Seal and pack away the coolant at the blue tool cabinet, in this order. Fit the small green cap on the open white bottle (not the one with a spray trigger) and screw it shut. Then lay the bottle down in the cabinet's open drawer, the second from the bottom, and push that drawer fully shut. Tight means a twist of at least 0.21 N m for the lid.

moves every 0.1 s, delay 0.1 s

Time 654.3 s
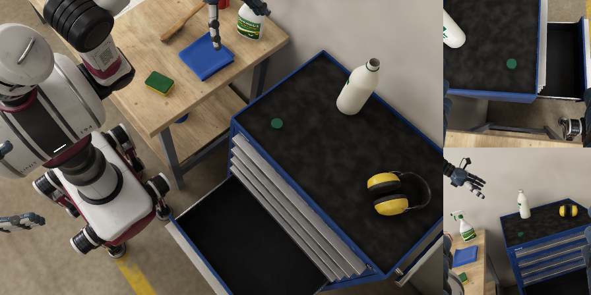C565 R410656303588507547546512412126t500425645i523574647m500574647r477574647e289688263 L513678415548576457424512436126t500576645i523426647m500426647r477426647e434634379

hold
Li500498499r500498499
Li500490495r500490495
Li500486493r500486493
L500500500i500480489r500480489
Li500485491r500485491
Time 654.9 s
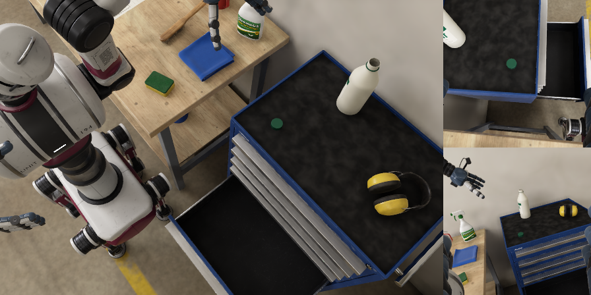C565 R410656303588507547546512412126t500425645i523574647m500574647r477574647e289688263 L513678415548576457424512436126t500576645i523412640m500426647r477412640e434634379

Li500487491r500487491
Li500491493r500491493
hold
hold
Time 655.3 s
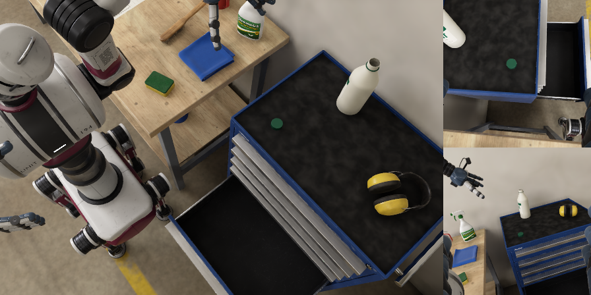C565 R410656303588507547546512412126t500425645i523574647m500574647r477574647e289688263 L513678415548576457424512436126t500576645i523399630m500426647r477399630e434634379

L502501499
L510505497499499498500
L524511494499498495500e507500502
L538518490498497493500e510500505
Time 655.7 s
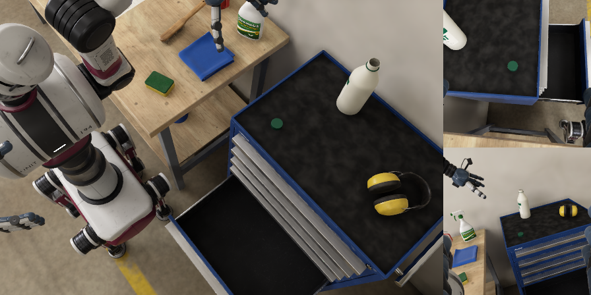C565 R410656303588507547546512412126t500425645i523574647m500574647r477574647e289688263 L518680413551574457425514435126t500576645i523398630m500426647r477398630e436634379

L549526485496494492500e514501506
L555534482494490491500e518502505
L556542480493486491500e520502505
L551550481493482494500e522503506
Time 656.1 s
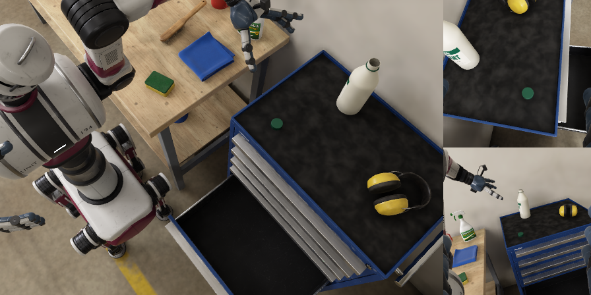C565 R410656303588507547546512412126t500425645i523574647m500574647r477574647e289688263 L541694406564565459436516425126t500576645i523398629m500426647r477398630e443635382

L541558483493478498500e522504506
L528565485494476503500e521505506
L512568487495476507500e520505506
L497567489496477511500e518505506
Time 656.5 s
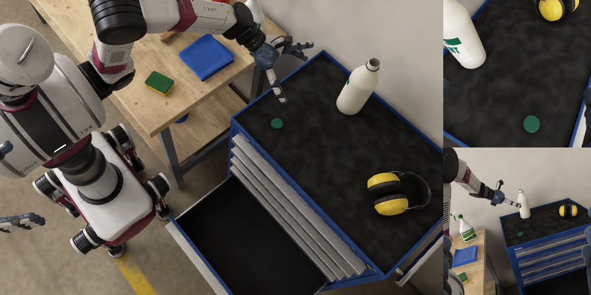C565 R410656303588507547546512412126t500425645i523574647m500574647r477574647e289688263 L554720399573564476463507408126t500576645i523398629m500426647r477398630e453637384

L486562491498479513500e516504505
L481553492500483513500e513504504
L480540493500487511500e509503504
L484526495500492508500e506502504
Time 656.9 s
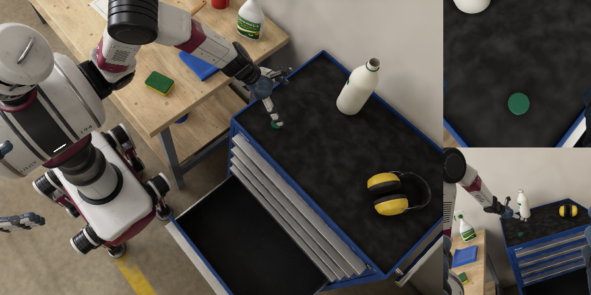C565 R410656303588507547546512412126t500425645i523574647m500574647r477574647e289688263 L547743396564576492487501401126t500576645i523398629m500426647r477398630e459639386

L492512498500497505500e503500504
Le501500503
hold
L500500500500500500500
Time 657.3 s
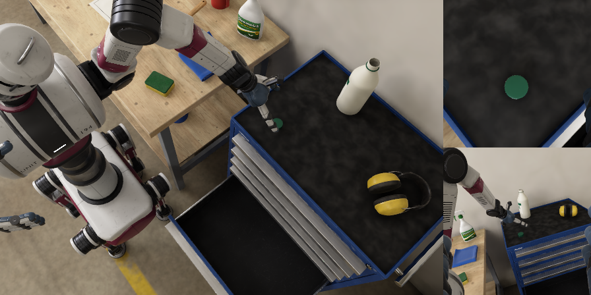C565 R410656303588507547546512412126t500425645i523574647m500574647r477574647e289688263 L545746396561579494490501401126t500576645i523398629m500426647r477398630e459639386

Lt500499500m500501500
L501504500t500491500m500509500
L503512500t500488500m500512500
L505522499t500489500m500511500
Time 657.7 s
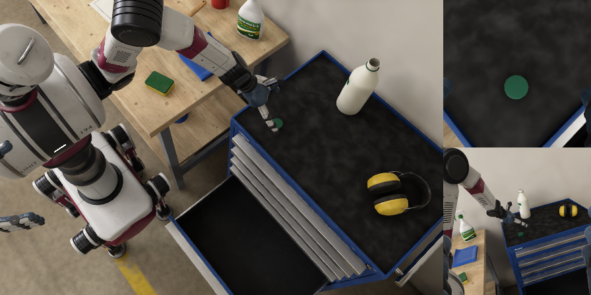C565 R410656303588507547546512412126t500425645i523574647m500574647r477574647e289688263 L545748396561579494490501401117t500568646i523398629m500434647r477398630e461641383

L507529498t500491499m500511499
L507531499t500493500m500511500
L506531500t500494500m500511500
L503527500t500494500m500512500e520522487
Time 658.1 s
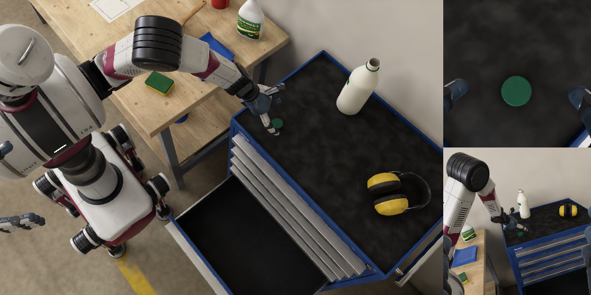C565 R410656303588507547546512412126t500425645i523574647m500574647r477574647e289688263 L548761395561579494490501401094t500559645i523398629m500447647r477398630e471652373

L501522500t500493500m500512500e515516493
L500516500t500492499m500512500e511513494
L500513500t500491499m500510500e508511493
L500508499t500491500m500505500e505508495
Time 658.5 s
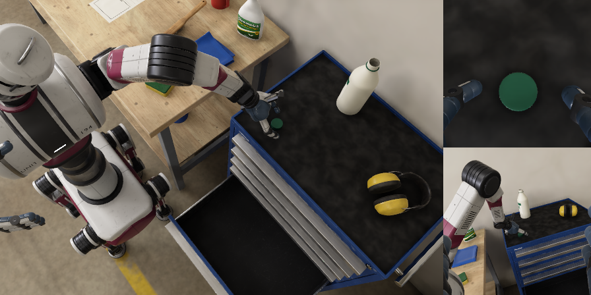C565 R410656303588507547546512412126t500425645i523574647m500574647r477574647e289688263 L548769395561579494490501401072t500551645i523398629m500461647r477398630e477658370

Lt500491500m500504500e502504498
Lt500491500
L500500500t500491500
Lt500498500m500508499
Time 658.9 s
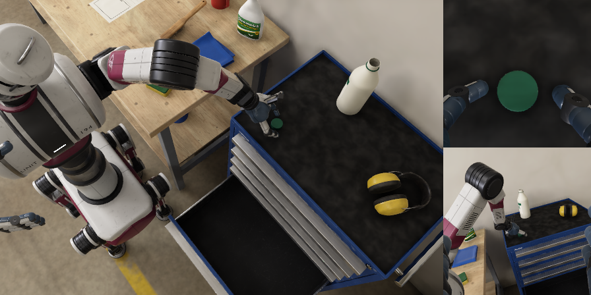C565 R410656303588507547546512412126t500425645i523574647m500574647r477574647e289688263 L548770395561579494490501401059t500542645i523398629m500465647r477398630e477658370

Lt500499500m500501500
Lt500495500m500505500
L500499500t500495500m500505500
Lt500495500m500505500
Lt500495500m500505500
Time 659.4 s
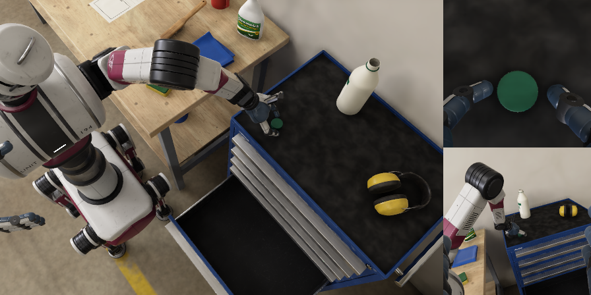C565 R410656303588507547546512412126t500425645i523574647m500574647r477574647e289688263 L548769395561579494490501401049t500537645i523398629m500471647r477398630e477658370

Lt500495500m500505500
Lt500495500m500505500
Lt500495500m500505500
Lt500494500m500505500
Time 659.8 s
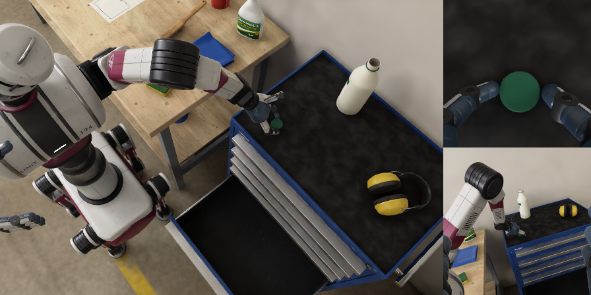C565 R410656303588507547546512412126t500425645i523574647m500574647r477574647e289688263 L548769395561579494490501401038t500532645i523398629m500476646r477398630e477658370

Lt500498499m500502499
L500494500t500494498i500501501m500510497r500501501
L500485500t500489497i500505504m500517494r500505504
L502473501500499500500t500487497i500508507m500520493r500508507
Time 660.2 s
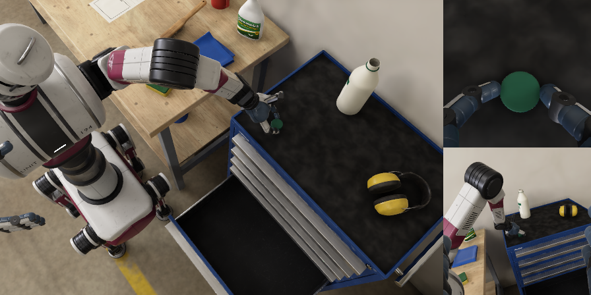C565 R410656303588507547546512412126t500425645i523574647m500574647r477574647e289688263 L548768395561579494490501401035t500530645i523398630m500478646r477398630e475656372

L507462502500498500500t500486497m500520493
L515457505500497500500i500506505r500506505
L524457508500495500500i500506505r500506505
L530459511500493500500
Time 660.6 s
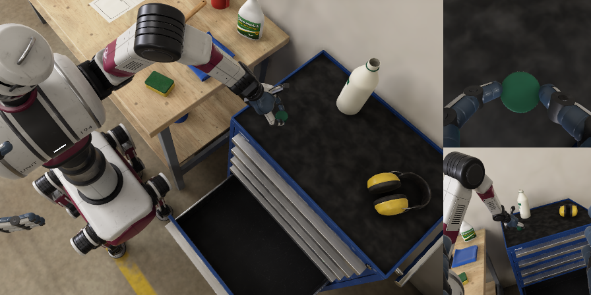C565 R410656303588507547546512412126t500425645i523574647m500574647r477574647e289688263 L553752397562579496493501400034t500530645i523406637m500479646r477406637e468642390

L533459511500492500500e497490559
L533459511501493500500i500503502r500503502e500497545
L532460510500493500500e502501529
L533461511500493499500
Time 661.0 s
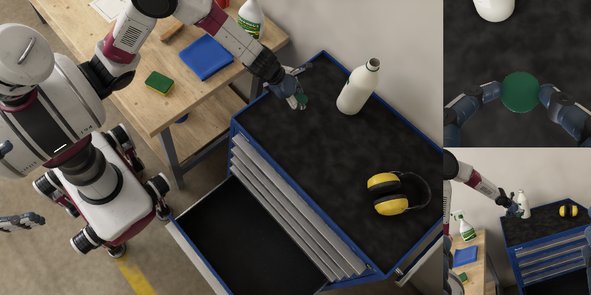C565 R410656303588507547546512412126t500425645i523574647m500574647r477574647e289688263 L566734401561579503504501400034t500530645i523411640m500479646r477411640e468640411

L535462512500493499500
L537464513501494500500e515509506
L539467513500496500500e519513504
L541471513500497499500e523518505
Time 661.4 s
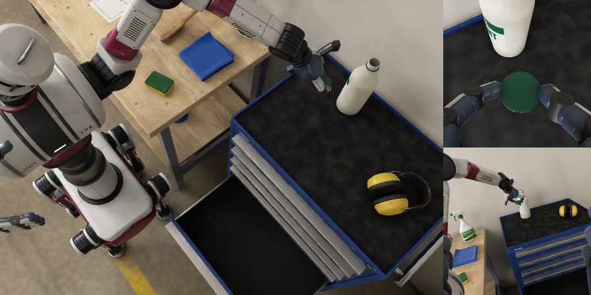C565 R410656303588507547546512412126t500425645i523574647m500574647r477574647e289688263 L582718406561579509513501401034t500530645i523412641m500479646r477412641e475644416

L542474514500497499500e527523506
L538477514500497499500e526523504
L530482511e522521501
L519488507e514514500
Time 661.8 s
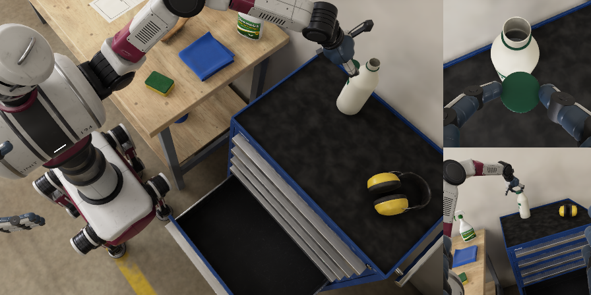C565 R410656303588507547546512412126t500425645i523574647m500574647r477574647e289688263 L598708412560579511517501401034t500530645i523412641m500479646r477412641e486654417

Le506506499
hold
L500499500
hold
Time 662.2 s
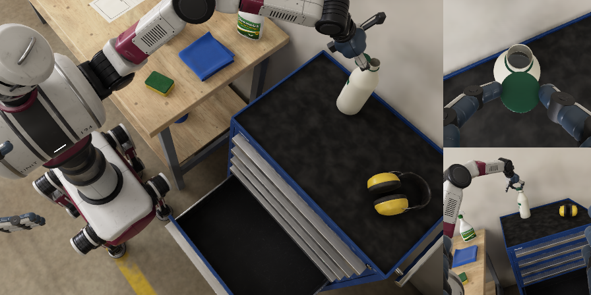C565 R410656303588507547546512412126t500425645i523574647m500574647r477574647e289688263 L601706413561579511517501401034t500530645i523412641m500479646r477412641e487656417

hold
L505501501
L513501503
L520501504
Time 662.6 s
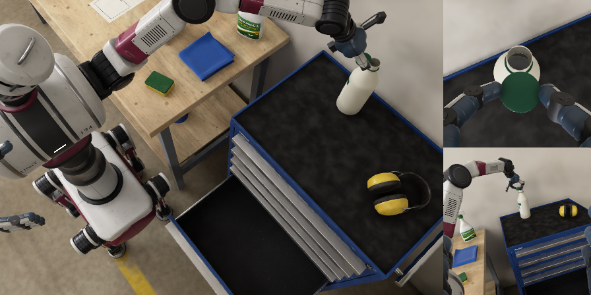C565 R410656303588507547546512412126t500425645i523574647m500574647r477574647e289688263 L603706413561579511517501401034t500530645i523412641m500479646r477412641e490658417

L522502506
L519503505
L514505504
L509507502
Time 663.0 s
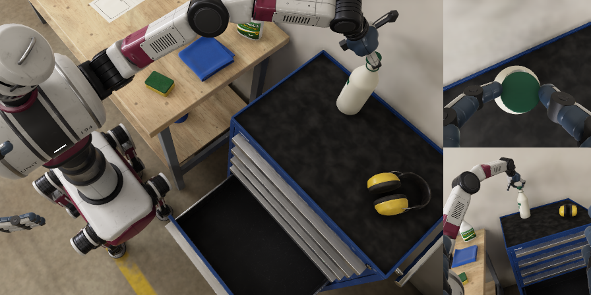C565 R410656303588507547546512412126t500425645i523574647m500574647r477574647e289688263 L611707415561579511517501401034t500530645i523412641m500479646r477412641e497669415

L504508501
L502508500
L500507500
L500508500
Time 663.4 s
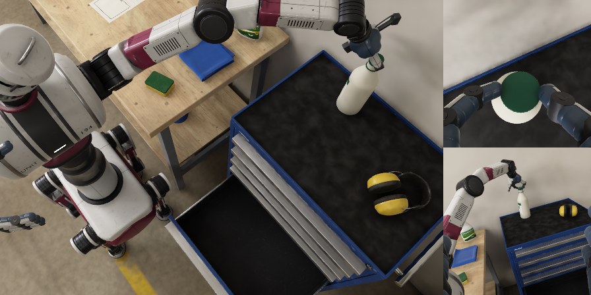C565 R410656303588507547546512412126t500425645i523574647m500574647r477574647e289688263 L613710415561579511517501401034t500530645i523412641m500479646r477412641e498670415

L500507500
L500506500
hold
hold
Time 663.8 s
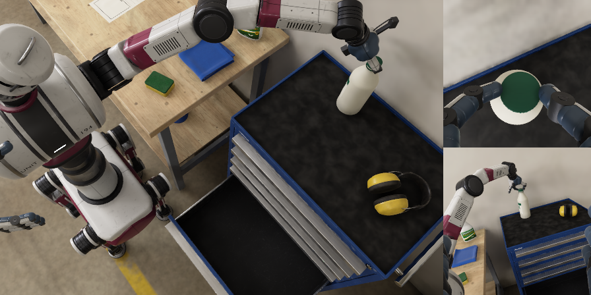C565 R410656303588507547546512412126t500425645i523574647m500574647r477574647e289688263 L613713415561578511517501401034t500530645i523412641m500479646r477412641e498670415

hold
Lt500488497i500501501m500517495r500501501
Lt500496501i500503502m500508499r500503502
Lt500516505i500508503m500488504r500508503
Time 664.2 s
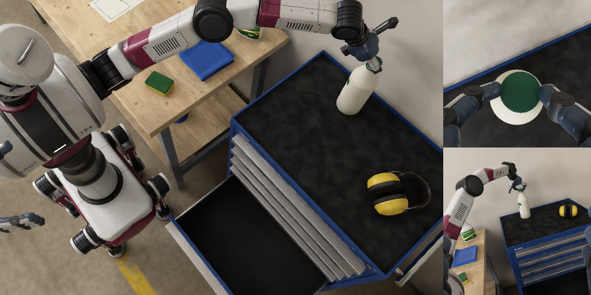C565 R410656303588507547546512412126t500425645i523574647m500574647r477574647e289688263 L613713415561578511517501401034t500530645i523412641m500478646r477412641e498670415

Lt500536503i500507503m500466504r500507503
Lt500542499i500510504m500458502r500510504
Lt500533496m500461497
Lt500517496i500505502m500476495r500505502
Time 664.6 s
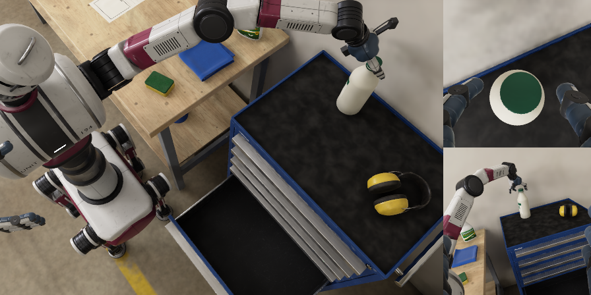C565 R410656303588507547546512412126t500425645i523574647m500574647r477574647e289688263 L613713415561579511517501401101t500563649i523422645m500444651r477422645e498670415

Lt500509497m500487496
Lt500506498
R500500500498500499500t500505500i500495500m500495500r500495500 L500501500500500499500t500498499i500506500m500503499r500506500
R500500500488499493500t500512500i500488500m500488500r500488500 L498505501500502496500t500489499i500512500m500512500r500512500
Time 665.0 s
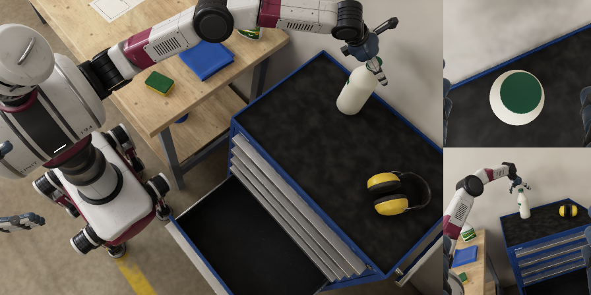C565 R410656303588507547546512412126t500425645i523573647m500573647r477573647e289688263 L613713415561578511517501401126t500575645i523426647m500427647r477426647e498669415

R500500500477498487500i500489500m500489500r500489500 L496510502500504492500i500511500r500511500
R500500501467497482500t500509499i500490499m500490499r500490499 L495515502499507487500t500493500i500502500m500499500r500502500
R500500500460497478500t500507499i500490499m500490499r500490499 L494519502499509484500t500499501i500499500m500500501r500499500
R500500500457497476500t500506500i500489500m500489500r500489500 L493521502499510483500t500501500i500503500m500503500r500503500
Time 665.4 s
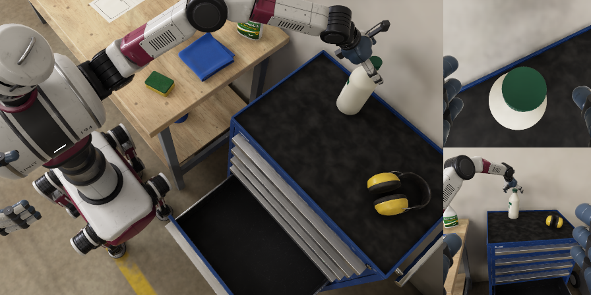C565 R410656303588507547547469417104t500437645i523559647m500559647r477559647e290690261 L612718416572569506510498400112t500564645i523436647m500435647r477436647e491661421

R500500500457496476500t500506500i500488500m500488500r500488500 L493522502498509483500t500499499i500504499m500503499r500504499
R500500500457496476500t500507500i500494500m500494500r500494500e506510493 L494522501498509483500t500497499m500502499
R501500499457496476500t500508500i500495500m500495500r500495500 L496523501498510483500t500498500i500499500m500499500r500499500e505504492
R501500499457497476500t500509500 L498523501498510483500t500493501i500503501m500504501r500503501e511511492
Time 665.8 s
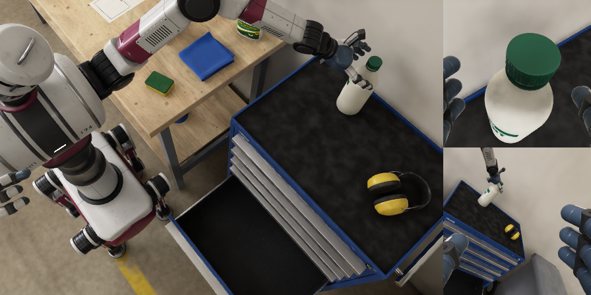C565 R410656303588507547529413459086t500444645i523548646m500548646r477548646e293693259 L609727417587549493495495400107t500563645i523439646m500438647r477439646e490659420

R500500500457497475500t500502500i500497500m500497500r500497500 L499525500499510483500t500500501i500502500m500501500r500502500e516519497
R500500501457496475500t500514500i500490500m500490500r500490500 L502526500499509482500t500495501i500505500m500504500r500505500
R500501500456496476500t500504500i500499500m500499500r500499500 L506529499498508482500t500502499i500499499m500498499r500499499
R501500500456497476500t500509499i500497500m500497500r500497500 L513532497498508482500t500501499i500498500m500500499r500498500
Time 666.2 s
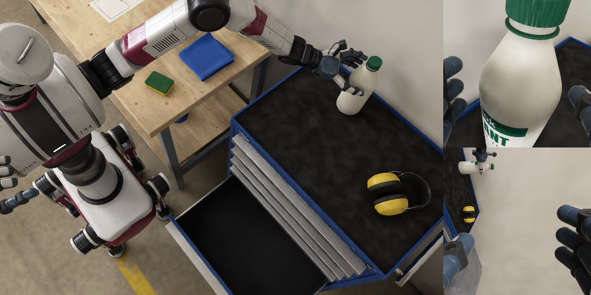C565 R410656303588507548495403522072t500453646i523542647m500542647r477542647e295696257 L609737416594526480480496402102t500560646i523442647m500441647r477442647e498670421

R501500500458497477500t500499499i500504500m500504500r500504500e508508494 L516533496499507483500m500499500
R500500501465497480500 L515528497499506485500
R500500499474498485500t500497500 L512521497499504488500
R499499500485499492500 L506509499499502493500
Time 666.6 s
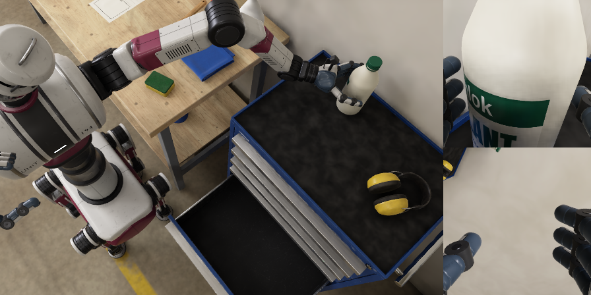C565 R410656303588507547468435569072t500454645i523544647m500544647r477544647e298699255 L616749414595504471471500404104t500562645i523440647m500440647r477440647e506691425

hold
L500499499
hold
hold
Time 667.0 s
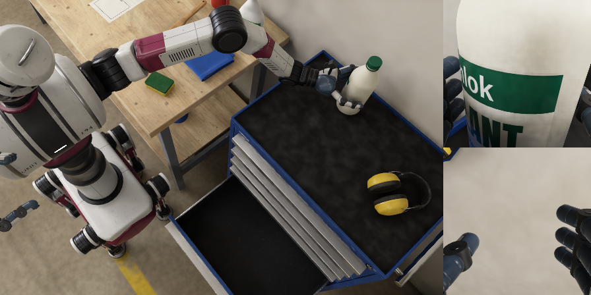C565 R410656303588507547465443574074t500453645i523545647m500545647r477545647e298699255 L616751414595500470470500405104t500562645i523440647m500440647r477440647e506693426

Lt500498500
R500500500 Lt500494500i500505500m500504500r500505500
hold
Lt500496500m500504500
Li500505500m500504500r500505500
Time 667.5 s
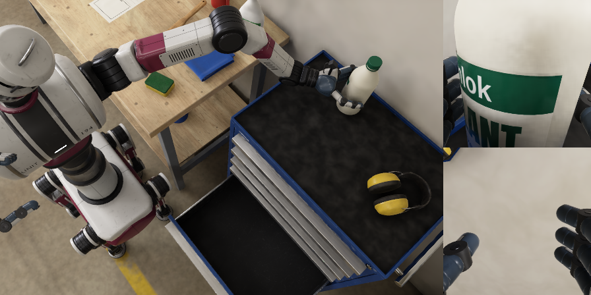C565 R410656303588507547465443574074t500453645i523545647m500545647r477545647e298699255 L616751414595500470470500405096t500557645i523444647m500443647r477444647e506693426

Li500505500m500504500r500505500
Lt500498500i500505500m500504500r500505500
Lt500497500i500505500m500504500r500505500
Lt500497500i500505500m500505500r500505500
Lt500496500i500505500m500505500r500505500
